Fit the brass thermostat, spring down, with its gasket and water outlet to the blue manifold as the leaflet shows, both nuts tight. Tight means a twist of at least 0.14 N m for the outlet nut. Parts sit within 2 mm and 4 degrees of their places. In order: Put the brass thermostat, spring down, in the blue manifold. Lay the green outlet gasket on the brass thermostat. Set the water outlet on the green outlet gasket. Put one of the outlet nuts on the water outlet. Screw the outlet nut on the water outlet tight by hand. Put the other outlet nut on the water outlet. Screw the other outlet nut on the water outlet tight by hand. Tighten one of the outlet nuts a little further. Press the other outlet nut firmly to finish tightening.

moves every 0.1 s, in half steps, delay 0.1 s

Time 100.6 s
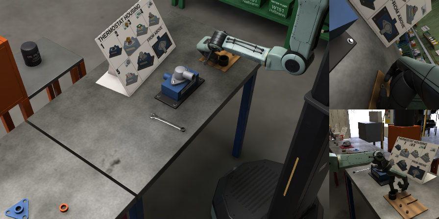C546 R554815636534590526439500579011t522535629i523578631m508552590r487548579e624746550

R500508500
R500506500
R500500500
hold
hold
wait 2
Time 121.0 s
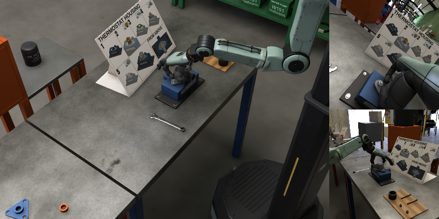C546 R511798580500600501420500560061t522539628i524574631m505663639r480657632e622746552

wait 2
R487498505
R477496508498498499500
R482496501
R490498492
R488502487
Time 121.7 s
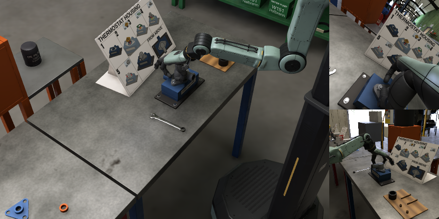C546 R508797581501600500420501560061t520538629i524574631m505663639r480657631e619746552

R483502482
R477502482
R475504483
R497506475
R521508470
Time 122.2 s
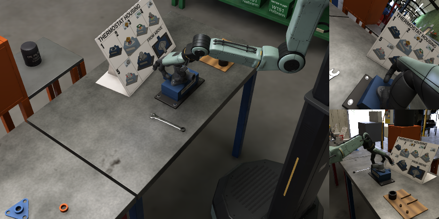C546 R506797578501600500420501560063t515537630i524574631m505663639r480657631e617746553

R525506491
R516500513
R514498519
R519500521
R517500516
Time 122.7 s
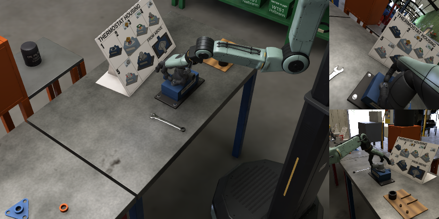C546 R510798576500600500420500559062t522539629i523576631m505663639r480657631e622746552

R513502512
R491502516
R470500520
R471498508
R486500492
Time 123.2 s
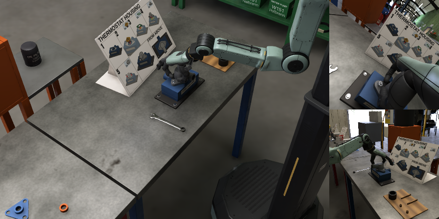C546 R509798581500600500420500560061t522538629i524574631m505663639r480657631e619746552

R489500485
R483500482
R476500484
R476502486
R499506480
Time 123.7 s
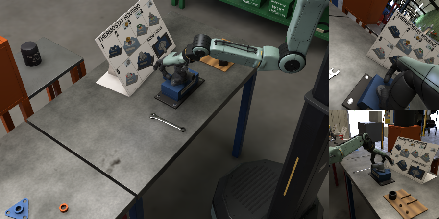C546 R507797578500600500420501560063t518537630i524574631m505663639r480657631e618746553

R523506477
R525502493
R515498511
R513500516
R516502519
